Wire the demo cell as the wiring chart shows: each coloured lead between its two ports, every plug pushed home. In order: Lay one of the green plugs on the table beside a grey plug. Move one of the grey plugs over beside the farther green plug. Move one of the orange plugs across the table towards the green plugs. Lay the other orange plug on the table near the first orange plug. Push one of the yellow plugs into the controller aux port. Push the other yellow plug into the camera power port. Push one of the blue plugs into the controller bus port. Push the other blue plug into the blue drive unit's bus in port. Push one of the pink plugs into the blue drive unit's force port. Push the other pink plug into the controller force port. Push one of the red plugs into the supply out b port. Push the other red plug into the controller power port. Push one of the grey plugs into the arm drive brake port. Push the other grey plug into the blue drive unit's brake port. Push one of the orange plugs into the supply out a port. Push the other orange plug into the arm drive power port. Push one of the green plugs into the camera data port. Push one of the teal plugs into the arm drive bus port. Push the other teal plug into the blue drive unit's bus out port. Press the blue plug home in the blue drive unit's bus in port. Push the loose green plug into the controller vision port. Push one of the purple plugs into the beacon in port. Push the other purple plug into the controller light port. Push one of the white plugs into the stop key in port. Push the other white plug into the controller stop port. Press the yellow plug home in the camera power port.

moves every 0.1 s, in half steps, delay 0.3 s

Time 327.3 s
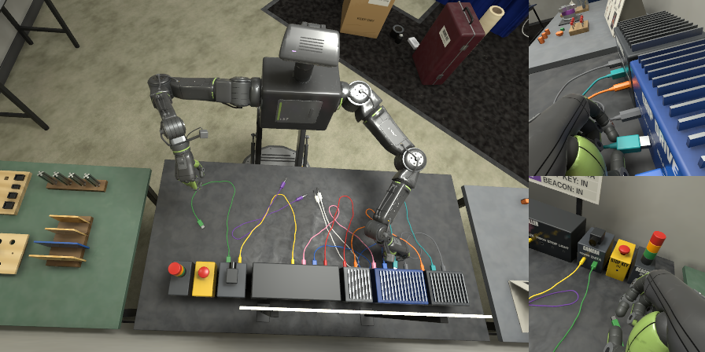C566 R456757358537593497492500400004t517533606i518561608m506544574r490540566l479539559e412740449 L647804295512590458401508490004t516467606i518440609m507455563r489457556l478459551e649745377

L496498492497498500500t503491496
L494498485499492502500t503492496i502511494
L492498481500492500500t503493497i502510495
L490496480500496500500
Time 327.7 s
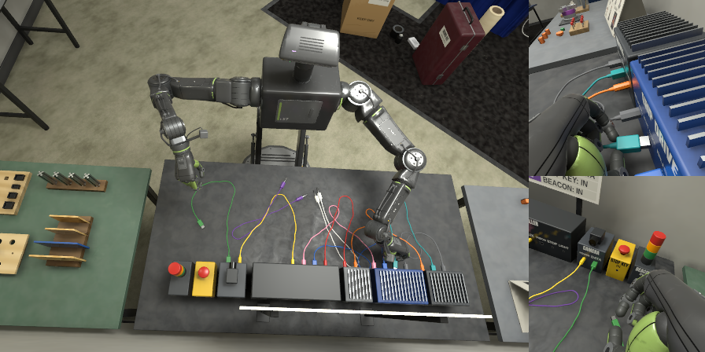C566 R456757358537593497492500400004t517533606i518561608m506544574r490540566l479539559e412740449 L647804295512590458401508490004t516467606i518440609m507455563r489457556l478459551e649745377

L490496480
L489496481499500502500
L489498484t503494498i502512494
hold
